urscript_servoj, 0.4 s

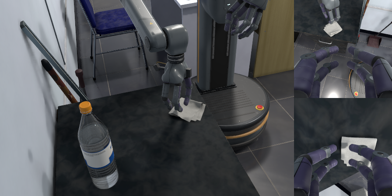R joints -26 114 12 94 -72 66 53, 598 -457 62, 14 -4 -99, -73 67 -13, 30, tips 22 -25 175, 22 25 175, -22 24 175, -22 -25 175. L joints 98 32 -79 110 -80 66 -88, 446 -173 240, 12 -57 -82, -98 -20 0, 23, tips 22 21 176, 22 -21 176, -22 -21 176, -22 21 176. Torso joints 427. Camera 1479 -692 817, -78 11 -62, 21 97 -10
servoj([-0.4589, 1.9980, 0.2123, 1.6475, -1.2604, 1.1457, 0.9212]) # right
rq_move(204) # right
set_thumb([0.022, -0.025, 0.175]) # right
set_index([0.022, 0.025, 0.175]) # right
set_middle([-0.022, 0.024, 0.175]) # right
set_ring([-0.022, -0.025, 0.175]) # right
servoj([1.7107, 0.5527, -1.3853, 1.9264, -1.3903, 1.1516, -1.5351]) # left
rq_move(217) # left
set_thumb([0.022, 0.021, 0.176]) # left
set_index([0.022, -0.021, 0.176]) # left
set_middle([-0.022, -0.021, 0.176]) # left
set_ring([-0.022, 0.021, 0.176]) # left
set_torso([0.427])

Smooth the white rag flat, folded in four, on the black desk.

servoj([-0.6313, 2.0681, 0.3470, 1.6013, -1.0850, 1.1163, 0.7288]) # right
rq_move(220) # right
set_thumb([0.022, -0.023, 0.176]) # right
set_index([0.022, 0.023, 0.176]) # right
set_middle([-0.022, 0.023, 0.176]) # right
set_ring([-0.022, -0.023, 0.176]) # right
servoj([1.7100, 0.5530, -1.3853, 1.9263, -1.3903, 1.1508, -1.5357]) # left
